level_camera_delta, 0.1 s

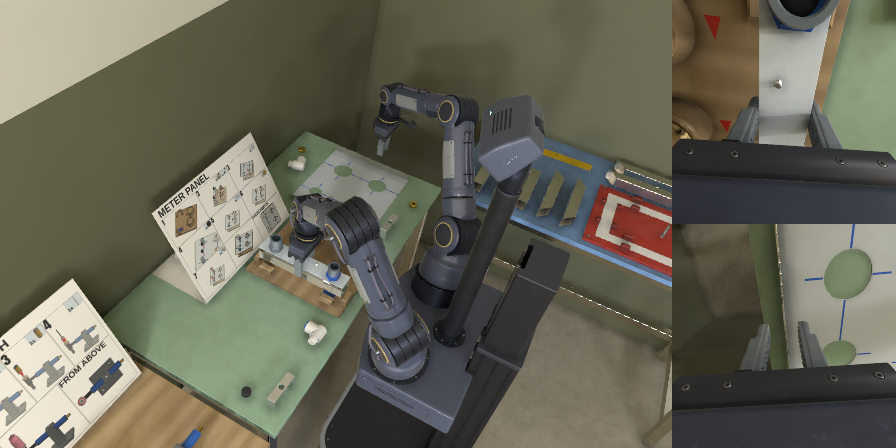R 285 1209 1603, 0 100 0, -48 0 -87, 30. L 32 1226 1061, 0 100 0, -48 0 -88, 48. Base. Camera 1296, 7 70 71, 99 -10 0

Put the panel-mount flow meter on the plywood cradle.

L500502500500500500490 B500500500
